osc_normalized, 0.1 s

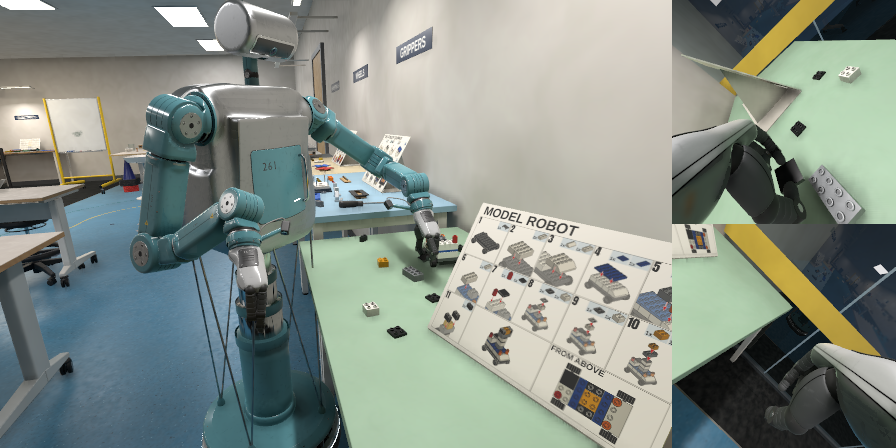R 345 -328 102, 0 0 -100, 71 -70 0, 15, tips 15 26 124, 15 68 125, 7 44 74. L 470 203 63, 0 0 -100, -76 65 0, 18, tips 16 -21 107, 18 -63 109, 6 -45 63. Base. Camera 825 -777 458, -54 80 -27, 84 55 -4

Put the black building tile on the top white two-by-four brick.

[0.000, 0.000, 0.000, 0.000, 0.000, 0.000, 0.71, 0.000, 0.000, 0.000, 0.000, 0.000, 0.000, 0.000, 0.000, 0.000, 0.004, 0.045, 0.074, -0.012, 0.022, -0.023, 0.95, 0.000, 0.000, 0.000, 0.000, 0.000, 0.000, 0.000, 0.000, 0.000, 0.000, 0.000, 0.000]
